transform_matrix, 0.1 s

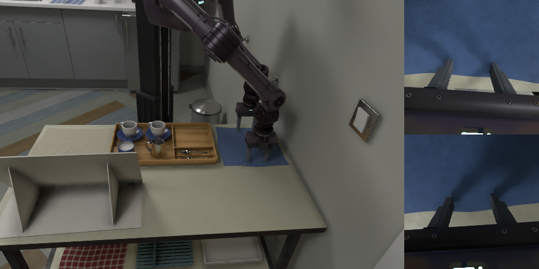R 481 -110 21, -1 0 -100, 81 58 0, 60. L 356 69 22, 0 0 -100, -82 -58 0, 60. Base. Camera 701 -1008 758, -38 72 -58, 86 51 7
right matrix: -0.584 0.812 -0.006 0.481 0.812 0.584 0.000 -0.110 0.003 -0.005 -1.000 0.021; gripper: 0.060
left matrix: 0.578 -0.816 0.002 0.356 -0.816 -0.578 -0.002 0.069 0.003 -0.001 -1.000 0.022; gripper: 0.060
base: 0.000 0.000 0.000

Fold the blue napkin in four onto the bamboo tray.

right matrix: -0.584 0.812 -0.003 0.481 0.812 0.584 0.000 -0.110 0.002 -0.003 -1.000 0.016
left matrix: 0.578 -0.816 0.003 0.356 -0.816 -0.578 -0.004 0.069 0.005 0.000 -1.000 0.018
